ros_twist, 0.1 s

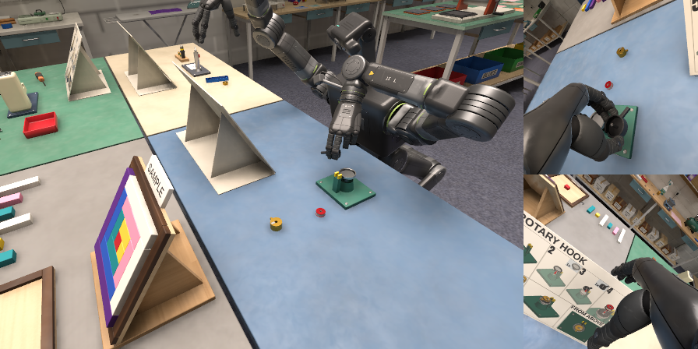R 578 -180 358, 0 0 -100, 100 0 0, 96, tips 15 -12 123, 21 106 124, 4 106 125, -13 107 122, -28 104 102. L 420 192 94, 0 0 -100, -82 -57 0, 29, tips 15 -24 124, 24 -69 125, 6 -68 125, -10 -43 56, -22 -41 51. Base. Camera 963 714 568, -40 -69 -60, -86 52 -3

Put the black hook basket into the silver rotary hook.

right_twist: {linear: {x: 0.000, y: 0.000, z: 0.000}, angular: {x: 0.00, y: 0.00, z: 0.00}}
right_gripper: {position: 0.096}
right_thumb: {thumb_x: 0.000, thumb_y: 0.000, thumb_z: 0.000}
right_index: {index_x: 0.000, index_y: 0.000, index_z: 0.000}
right_middle: {middle_x: 0.000, middle_y: 0.000, middle_z: 0.000}
right_ring: {ring_x: 0.000, ring_y: 0.000, ring_z: 0.000}
right_little: {little_x: 0.000, little_y: 0.000, little_z: 0.000}
left_twist: {linear: {x: 0.012, y: 0.090, z: 0.000}, angular: {x: -0.01, y: 0.00, z: 0.72}}
left_gripper: {position: 0.015}
left_thumb: {thumb_x: 0.000, thumb_y: 0.000, thumb_z: 0.000}
left_index: {index_x: 0.000, index_y: 0.000, index_z: 0.000}
left_middle: {middle_x: 0.000, middle_y: 0.000, middle_z: 0.000}
left_ring: {ring_x: 0.000, ring_y: 0.000, ring_z: 0.000}
left_little: {little_x: 0.000, little_y: 0.000, little_z: 0.000}
cmd_vel: {linear: {x: 0.000, y: 0.000}, angular: {z: 0.00}}
